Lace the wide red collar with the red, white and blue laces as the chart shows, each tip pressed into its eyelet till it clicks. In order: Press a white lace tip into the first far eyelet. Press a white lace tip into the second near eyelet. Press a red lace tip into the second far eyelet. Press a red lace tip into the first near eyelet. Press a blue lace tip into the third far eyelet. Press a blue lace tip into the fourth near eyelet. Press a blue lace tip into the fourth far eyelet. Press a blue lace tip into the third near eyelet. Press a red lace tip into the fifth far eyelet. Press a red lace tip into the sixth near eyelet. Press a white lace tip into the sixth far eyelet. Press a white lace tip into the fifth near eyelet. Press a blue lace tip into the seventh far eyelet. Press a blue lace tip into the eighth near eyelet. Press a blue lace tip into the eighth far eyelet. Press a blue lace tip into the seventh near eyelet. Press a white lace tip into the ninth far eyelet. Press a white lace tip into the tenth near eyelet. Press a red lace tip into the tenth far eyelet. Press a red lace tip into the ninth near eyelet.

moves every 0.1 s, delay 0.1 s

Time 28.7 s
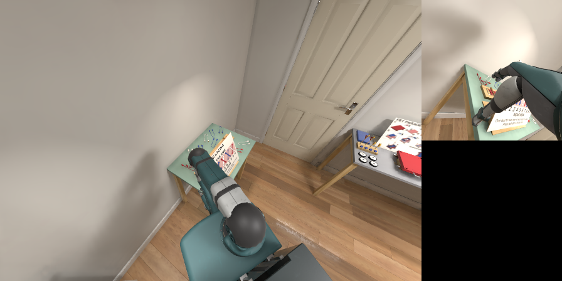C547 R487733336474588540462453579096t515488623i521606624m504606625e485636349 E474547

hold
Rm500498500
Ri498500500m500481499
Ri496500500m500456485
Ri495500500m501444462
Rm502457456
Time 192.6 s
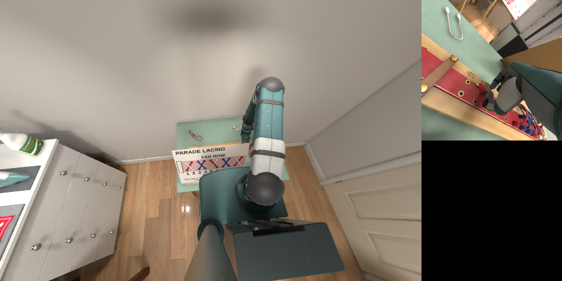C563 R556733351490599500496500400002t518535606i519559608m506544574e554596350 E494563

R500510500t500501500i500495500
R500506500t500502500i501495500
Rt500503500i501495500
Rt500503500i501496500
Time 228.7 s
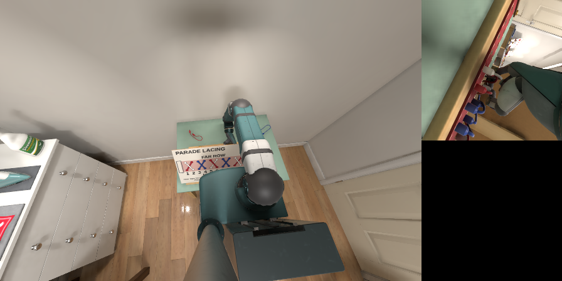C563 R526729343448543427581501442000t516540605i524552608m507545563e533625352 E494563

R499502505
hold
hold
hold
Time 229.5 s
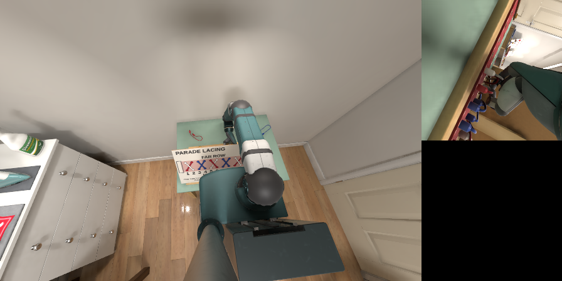C563 R526729345448543427582501442000t515541605i519552608m507545563e533627352 E494563

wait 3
R500502500
R500504500
R500505499
R500505499
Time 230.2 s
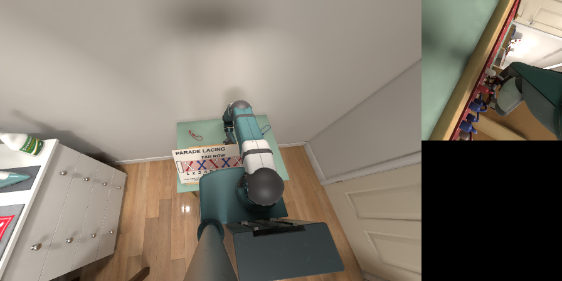C563 R526730345448543427582501442000t515541605i519552608m507545563e533627352 E494563

R500505499
R500505500
R500505500
R500506500
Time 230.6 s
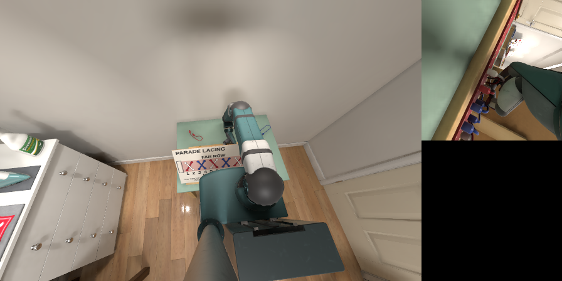C563 R526731345448544427582501442000t515540604i519552608m507545563e533628352 E494563

R500507499
R500500500500500500500
hold
hold
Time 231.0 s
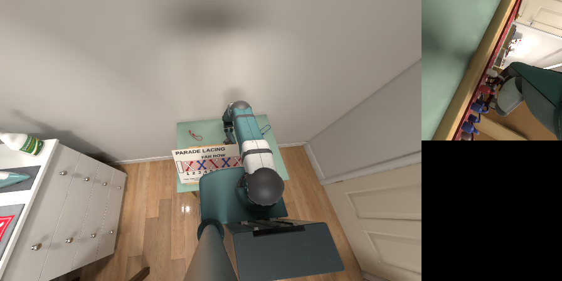C563 R526731345448544427582501442000t515541604i519552608m507545563e533628352 E494563

hold
hold
hold
R499501499
R499500498499500500500t503503499i501496497m500499501
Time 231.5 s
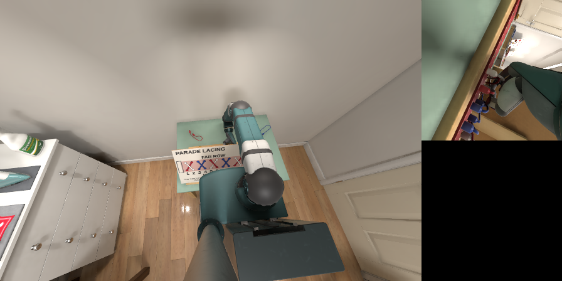C563 R526730345448544427582501442000t515541604i519552608m507545563e533628352 E494563

R500499499t503496502i500504499m499499505
R500497499t503491503i499510500m499499506
R501492501t502490503i498511500m500498508
R503488503500501500500t501491502i498509501m500500504
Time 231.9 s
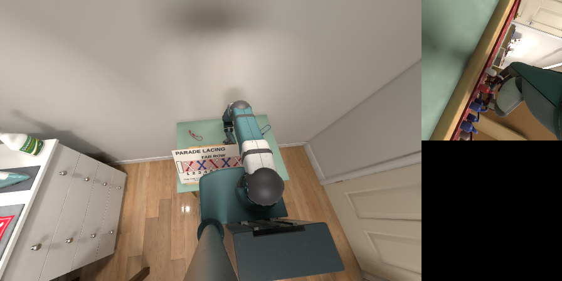C563 R526729344448543426582500442001t517535606i519558607m506544568e533627351 E494563

R504481506t500496500i499504500
R507477507501502502500t500499499i500501500m500500502
R518483511507503510500m500500502
R530494515515503518500m500500502
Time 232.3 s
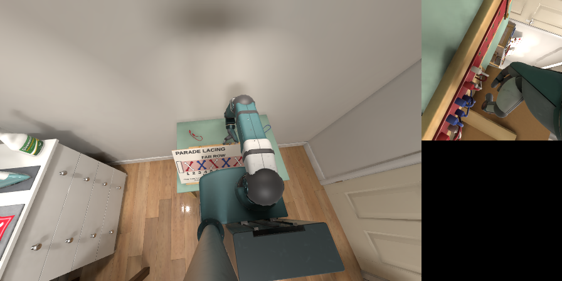C563 R529722347445543429580503440009t517530607i518564608m506543572e535620353 E494563

R536501517522500523500m500500502
R535502517526495524500
R533501517529491523500
R533501517531487520500
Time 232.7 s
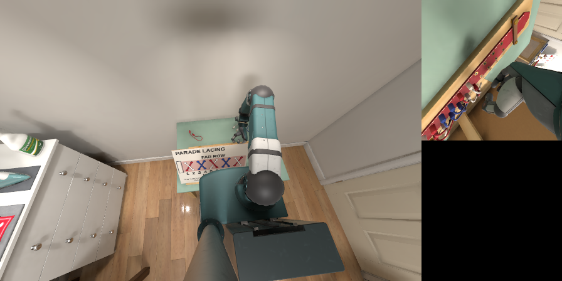C563 R541722354432543440574542447008t517530606i518564608m506543574e549608352 E494563

R534502517532484516500
R534502517531481513500
R534501518531478509500
R534501518530476505500
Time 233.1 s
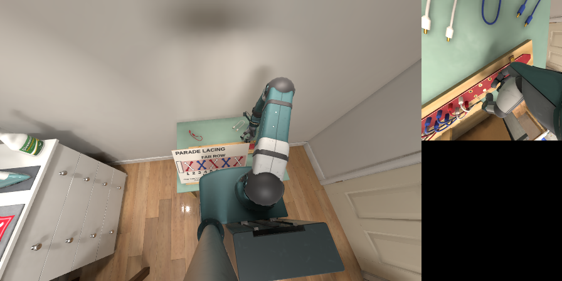C563 R558723362435553446564577497008t517530606i518564608m506543574e562595348 E494563

R533501518529474501500
R533501518528473497500
R532501518527472494500
R533500517525471491500
